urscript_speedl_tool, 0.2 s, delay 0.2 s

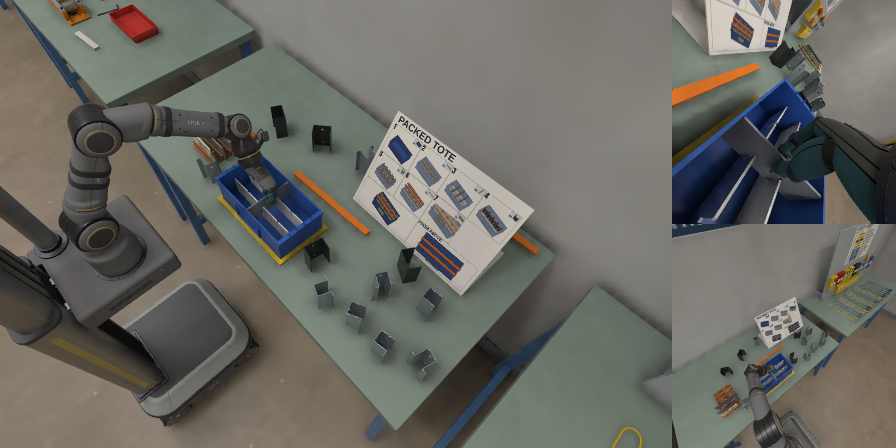R -184 946 670, -6 100 -5, 64 0 -77, 0, tips 12 34 105, 17 44 105, 4 45 105. Base. Camera 1031, 0 85 52, 100 0 0

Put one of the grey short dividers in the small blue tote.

speedl(in_tool([0.001, -0.001, 0.019, 0.00, 0.00, -0.02]), a=5)
rq_move(255)
set_thumb([0.000, 0.000, 0.000])
set_index([0.000, 0.000, 0.000])
set_middle([0.000, 0.000, 0.000])
set_base([0.000, 0.000, 0.00])
